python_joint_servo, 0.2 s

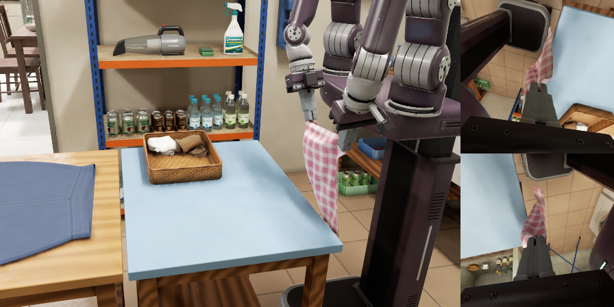R joints -30 9 20 134 -112 -25 54, 248 22 1024, -10 39 -91, -99 -5 9, 2. L joints 30 10 19 135 -151 -37 36, 251 225 1024, -10 -39 -92, 99 1 -11, 2. Torso joints 776. Base. Camera 756 1064 1398, -24 -89 -40, -97 25 3
right.servo_j([-0.527, 0.156, 0.352, 2.341, -1.957, -0.437, 0.941])
right.gripper.move(0.002)
left.servo_j([0.520, 0.174, 0.324, 2.353, -2.642, -0.649, 0.626])
left.gripper.move(0.002)
torso.move(0.776)
base.move(0.000, 0.000, 0.000)

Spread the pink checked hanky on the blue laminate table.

right.servo_j([-0.510, 0.214, 0.415, 2.230, -1.939, -0.381, 0.778])
right.gripper.move(0.003)
left.servo_j([0.474, 0.239, 0.365, 2.277, -2.530, -0.570, 0.547])
left.gripper.move(0.000)
